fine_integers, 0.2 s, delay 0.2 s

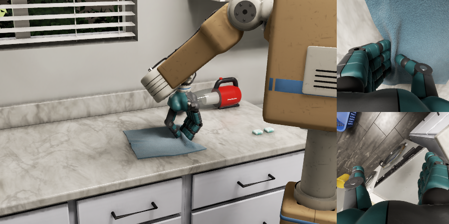R 662 -242 1139, 0 0 -100, 0 100 0, 156, tips 0 -96 181, 43 93 184, 14 93 184, -14 93 184, -43 93 184. L 370 536 943, -1 1 -100, -63 77 1, 12, tips 0 21 180, 43 -17 184, 14 -17 184, -14 -17 184, -43 -17 184. Camera -1129 54 1607, 88 32 -35, 34 -94 1
66170,-24150,113899,13,-31392,43,15640,0,-9583,18063,4273,9286,18367,1424,9286,18367,-1424,9286,18367,-4273,9286,18367,37030,53581,94307,10554,-29563,-141,1151,0,2065,18033,4273,-1666,18350,1425,-1666,18350,-1424,-1666,18350,-4273,-1666,18350

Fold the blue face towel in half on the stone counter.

66170,-24127,113908,11,-31403,29,15640,0,-9581,18064,4273,9284,18368,1424,9284,18368,-1424,9284,18368,-4273,9284,18368,36859,53690,94004,10562,-29523,-172,0,0,1309,18046,4273,-794,18355,1424,-795,18355,-1424,-795,18356,-4273,-794,18355
